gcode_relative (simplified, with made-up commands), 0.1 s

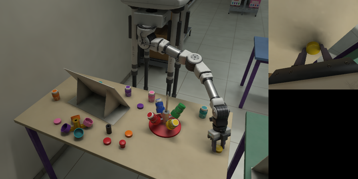R 655 592 15, 17 19 -97, -72 70 1, 46. Base. Camera 1470 478 926, -73 -35 -59, -42 91 -2

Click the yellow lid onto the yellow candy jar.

G91 G1 X0.0 Y0.0 Z0.0 A0.0 B0.0 C0.0 S34.9
